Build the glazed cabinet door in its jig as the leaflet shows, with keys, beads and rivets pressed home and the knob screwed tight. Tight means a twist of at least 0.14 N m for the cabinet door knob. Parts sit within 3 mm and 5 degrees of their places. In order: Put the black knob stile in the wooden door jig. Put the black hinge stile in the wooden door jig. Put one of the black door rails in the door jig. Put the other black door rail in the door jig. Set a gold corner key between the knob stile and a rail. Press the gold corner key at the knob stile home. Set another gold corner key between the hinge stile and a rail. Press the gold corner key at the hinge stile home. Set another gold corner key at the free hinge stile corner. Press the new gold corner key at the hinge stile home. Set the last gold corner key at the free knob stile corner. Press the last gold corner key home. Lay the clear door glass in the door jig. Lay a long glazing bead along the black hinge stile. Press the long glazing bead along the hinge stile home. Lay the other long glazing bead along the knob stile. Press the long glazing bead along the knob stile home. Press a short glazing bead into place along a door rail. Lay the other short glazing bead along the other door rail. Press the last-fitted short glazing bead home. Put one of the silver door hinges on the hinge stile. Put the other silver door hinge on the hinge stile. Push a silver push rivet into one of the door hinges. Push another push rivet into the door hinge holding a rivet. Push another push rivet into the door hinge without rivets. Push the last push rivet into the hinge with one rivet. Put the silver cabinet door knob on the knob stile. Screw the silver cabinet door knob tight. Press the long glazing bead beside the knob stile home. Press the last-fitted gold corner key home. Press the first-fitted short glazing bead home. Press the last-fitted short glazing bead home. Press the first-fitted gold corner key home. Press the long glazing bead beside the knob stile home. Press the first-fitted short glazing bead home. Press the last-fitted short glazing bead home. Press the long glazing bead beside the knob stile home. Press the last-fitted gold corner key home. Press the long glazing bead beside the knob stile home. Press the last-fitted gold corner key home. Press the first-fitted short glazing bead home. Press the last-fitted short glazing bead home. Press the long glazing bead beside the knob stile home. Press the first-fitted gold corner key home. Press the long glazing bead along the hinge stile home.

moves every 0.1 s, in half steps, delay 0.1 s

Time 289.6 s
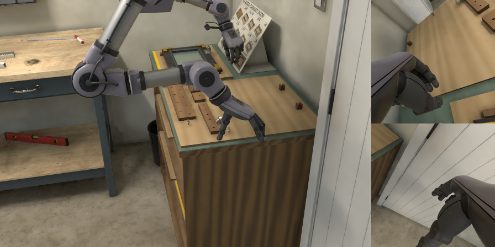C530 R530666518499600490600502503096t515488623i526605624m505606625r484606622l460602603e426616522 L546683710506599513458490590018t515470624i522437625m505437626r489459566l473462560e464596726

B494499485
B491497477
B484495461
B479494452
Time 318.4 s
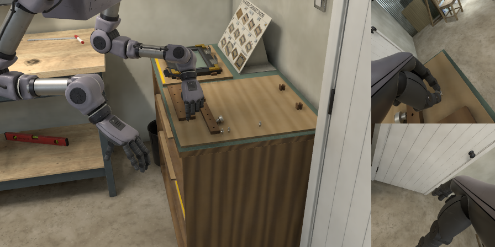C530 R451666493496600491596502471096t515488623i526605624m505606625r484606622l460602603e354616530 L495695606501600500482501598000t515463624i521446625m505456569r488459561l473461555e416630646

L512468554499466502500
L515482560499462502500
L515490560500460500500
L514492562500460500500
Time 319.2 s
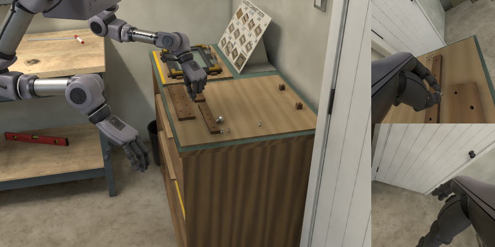C530 R451666493496600491596502471096t515488623i526605624m505606625r484606622l460602603e354616530 L500686629500600499437501578000t515463624i521446625m505456568r488459561l473461555e411621673

L515492563501460498500
L514494562500460500500
L514494562500460500500
L514494562501458498500
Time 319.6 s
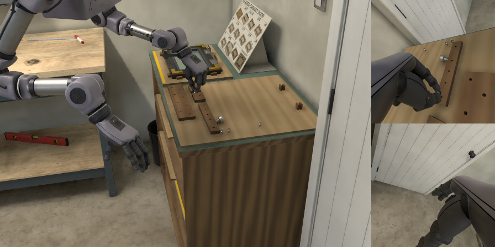C530 R451666493496600491596502471096t515488623i526605624m505606625r484606622l460602603e354616530 L503684641500600499418501557000t515463624i521446625m505456568r488459561l473461555e411614684

L514496562501458498500
L514496562501458498500
L514496565501458498500
L514496565501458498500
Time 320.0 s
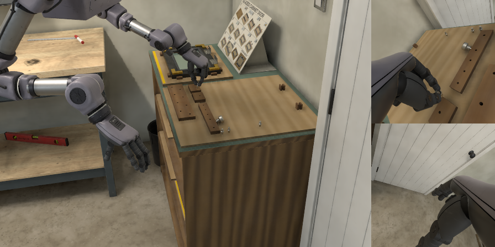C530 R451666493496600491596502471096t515488623i526605624m505606625r484606622l460602603e354616530 L506683654501600498405502531000t515463624i521446625m505456568r488459561l473461555e412608692

L513498564501458498500
L514498562503460499500
L514498562502460501500
L515498563500458500500
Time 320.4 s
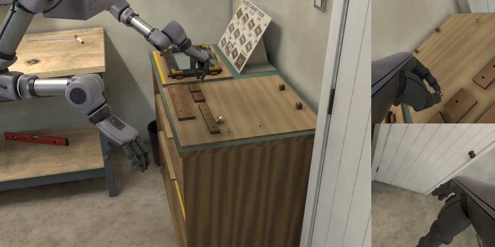C530 R451666493496600491596502471096t515488623i526605624m505606625r484606622l460602603e354616530 L509682667502600499400502503000t515463624i521446625m505456568r488459561l473461555e415602700

L515498563501458498500
L514500562501458498500
L515500560501460498500
L515500563500460500500
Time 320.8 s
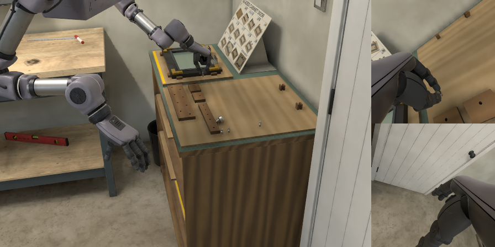C530 R451666493496600491596502471096t515488623i526605624m505606625r484606622l460602603e354616530 L512682680502600499404502474000t515463624i521446625m505456568r488459561l473461555e421597706

L515500563502458501500
L515500560503460499500
L515502560501458498500
L514502562500460500500
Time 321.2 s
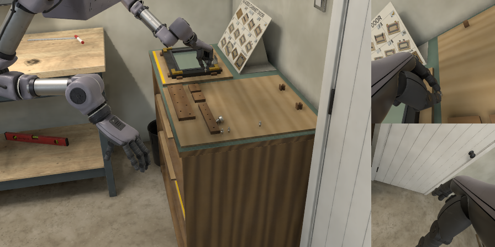C530 R451666493496600491596502471096t515488623i526605624m505606625r484606622l460602603e354616530 L515682692503600500415502447000t515463624i521446625m505456568r488459561l473461555e427594710

L514502562502460501500
L515502560503460499500
L515504560503460499500
L514506562500460500500
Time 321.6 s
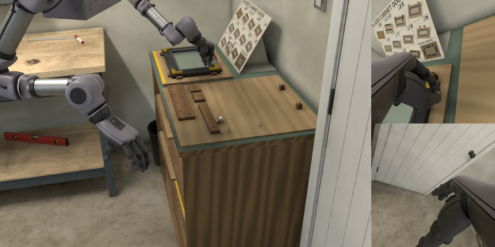C530 R451666493496600491596502471096t515488623i526605624m505606625r484606622l460602603e354616530 L518682705503600501434503425000t515463624i521446625m505456568r488459561l473461555e433593712

L514504562500460500500
L515504560502460501500t502495499
L515506560502458501500
L515506560503458499500
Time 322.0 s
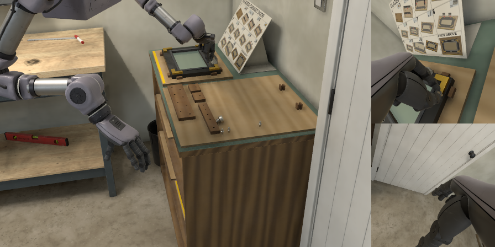C530 R451666493496600491596502471096t515488623i526605624m505606625r484606622l460602603e354616530 L521683718502600502458502409000t515463624i521446625m505456568r488459561l473461555e439594712

L515504563503460499500
L515506560502460501500
L515506560502460501500
L515508560503460499500
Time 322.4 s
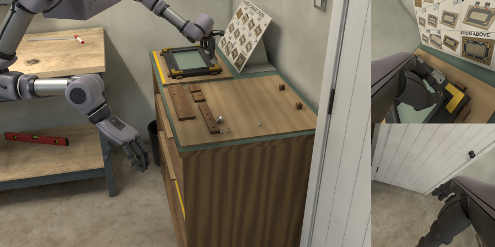C530 R451666493496600491596502471096t515488623i526605624m505606625r484606622l460602603e354616530 L524685731501600503485503401000t515463624i521446625m505456568r488459561l473461555e446598710

L513514559503462499500
L513522552500466500500
L508530532500478500500
L503530514502490501500
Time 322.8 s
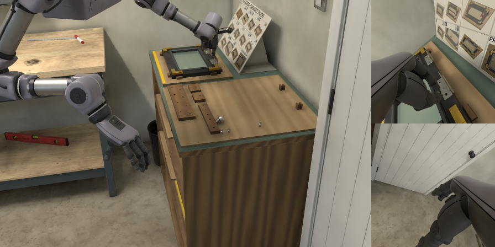C530 R451666493496600491596502471096t515488623i526605624m505606625r484606622l460602603e354616530 L526687743501600503513503401000t515463624i521446625m505456568r488459561l473461555e455605704

L498520503
L500508500
L502500501501500498500
hold
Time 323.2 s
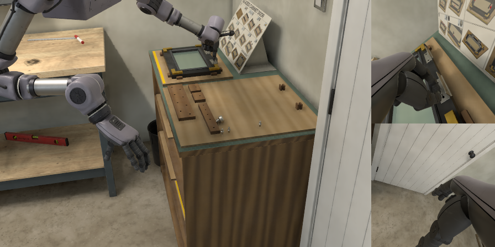C530 R451666493496600491596502471096t515488623i526605624m505606625r484606622l460602603e354616530 L527692745500600504517504402000t515463624i521446625m505456568r488459561l473461555e458609699

hold
L496504499
L494506498502500501500
L494508498
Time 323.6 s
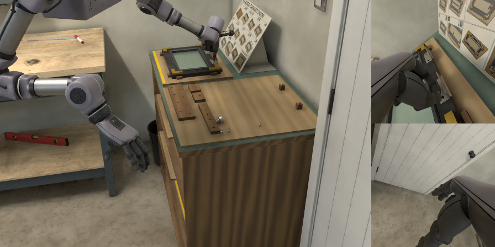C530 R451666493496600491596502471096t515488623i526605624m505606625r484606622l460602603e354616530 L527692745501600504517504402000t515463624i521446625m505456568r488459561l473461555e458609699

L498506499
L500506500
L500506500
L500506500
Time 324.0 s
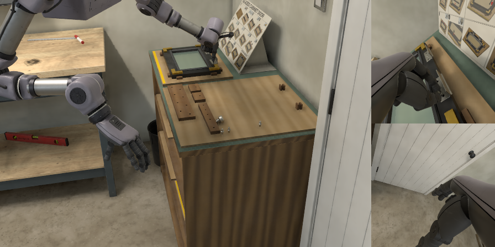C530 R451666493496600491596502471096t515488623i526605624m505606625r484606622l460602603e354616530 L526693744500600505517504402000t515463624i521446625m505456568r488459561l473461555e458610698

L503504499
L503502499
hold
hold
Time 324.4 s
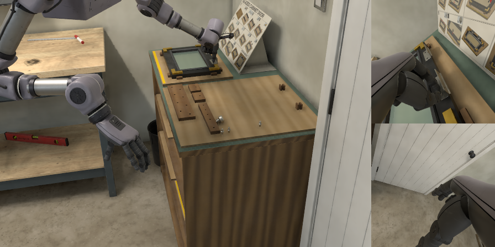C530 R451666493496600491596502471096t515488623i526605624m505606625r484606622l460602603e354616530 L526694744500600504517504402000t515463624i521446625m505456568r488459561l473461555e458611697

L497506501t501494498i499506498
L500510500t501490496i499510496m500500498r500500499l500500499
L500512500t502489496i499511496m500500497r500499497l500499498
L501512498m500500497
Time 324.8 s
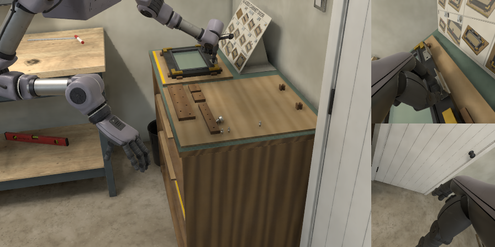C530 R451666493496600491596502471096t515488623i526605624m505606625r484606622l460602603e354616530 L526695744500600504517504402000t515462624i521446625m505456568r488459560l473461554e459612696

L498512499i499512496m500500497r500499497l500499498
L497510498m500499498r500499498l500499498
Li499511496m500499498
hold
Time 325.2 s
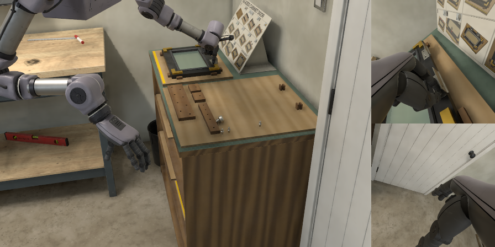C530 R451666493496600491596502471096t515488623i526605624m505606625r484606622l460602603e354616530 L526697745500600505517505402000t514462624i521446626m505456564r488457557l472460552e459613695

hold
L496506495t502495499i500505498
L496504495t500501500i500501500m500500501
Li500499500
L497502498t500501500
L497500498t500501500
L497496498t500502500i500499500
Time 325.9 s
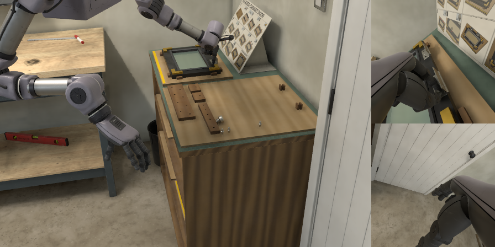C530 R451666493496600491596502471096t515488623i526605624m505606625r484606622l460602603e354616530 L526696744500600505517505402000t514463624i521444626m505455564r488457556l472460551e459613695

L498478499t500505500i500496499r500500501l500500501
L501462496t500507500i501492498m500501505r500502504l500501504
L508450477500510500500m500500506r500503506l501502505
L515454450500522500500i500496500m500500506r500502507l501502506
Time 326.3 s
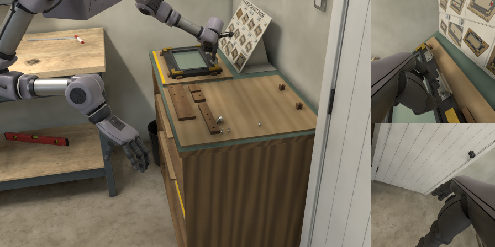C530 R451666493496600491596502471096t515488623i526605624m505606625r484606622l460602603e354616530 L526691744500600505517505402007t514469624i522438625m505456567r488459559l472460554e457610699

L521466422497532501500t501501500i500500501m500500505r500501505
L522482409497536501500m500501504r500500503l500501503
L524492403497540501500r500500502
L523494405499540502500l500500501
